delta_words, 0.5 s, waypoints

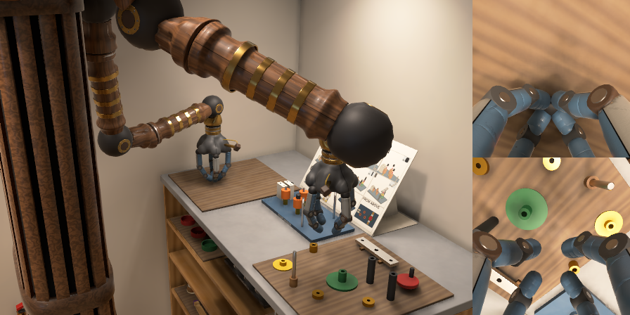R 241 665 1221, 0 100 0, -45 0 89, 40, tips 0 -30 179, 30 0 179, 0 30 179, -30 0 179. L -91 797 1844, 0 100 0, 19 0 -98, 9, tips 0 14 177, 14 0 177, 0 -15 177, -14 0 177. Base. Camera 826, 0 36 93, 100 1 0

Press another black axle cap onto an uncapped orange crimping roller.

R right 0 close 1t500500500i500500500m500500500r500500500 L right 50 up 45 near 35 cw 10 close 9t500479487i468500477m500530479r532500477 B500500500
